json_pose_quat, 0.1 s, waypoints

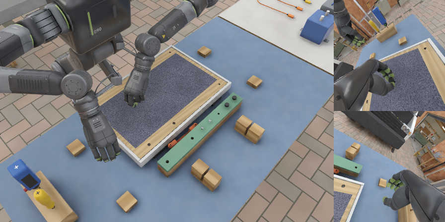R 521 -326 181, 0 1 -100, 97 -26 0, 30, tips 15 25 124, 21 69 125, 4 70 125, -13 70 121, -28 72 109. L 381 -117 102, 0 0 -100, -34 94 0, 9, tips 15 -35 124, 24 -60 125, 6 -57 125, -10 -43 56, -22 -42 51. Base. Camera 925 -498 904, -42 43 -80, 71 70 0
{"right": {"position": [0.521, -0.326, 0.181], "rotation": [0.001, -0.793, -0.609, -0.004], "gripper": 0.030, "thumb": [0.015, 0.025, 0.124], "index": [0.021, 0.069, 0.125], "middle": [0.004, 0.070, 0.125], "ring": [-0.013, 0.070, 0.121], "little": [-0.028, 0.072, 0.109]}, "left": {"position": [0.381, -0.117, 0.102], "rotation": [0.003, -0.172, 0.985, 0.002], "gripper": 0.009, "thumb": [0.015, -0.035, 0.124], "index": [0.024, -0.060, 0.125], "middle": [0.006, -0.057, 0.125], "ring": [-0.010, -0.043, 0.056], "little": [-0.022, -0.042, 0.051]}, "base": [0.000, 0.000, 0.000]}

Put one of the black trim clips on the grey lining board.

{"right": {"position": [0.522, -0.326, 0.180], "rotation": [0.005, -0.795, -0.607, -0.002], "middle": [0.004, 0.069, 0.125], "ring": [-0.013, 0.069, 0.121], "little": [-0.028, 0.071, 0.109]}, "left": {"position": [0.296, -0.187, 0.102], "rotation": [0.000, -0.177, 0.984, -0.005], "gripper": 0.000, "thumb": [0.017, -0.051, 0.119], "index": [0.022, -0.052, 0.123], "middle": [0.006, -0.051, 0.122], "ring": [-0.010, -0.042, 0.056]}}
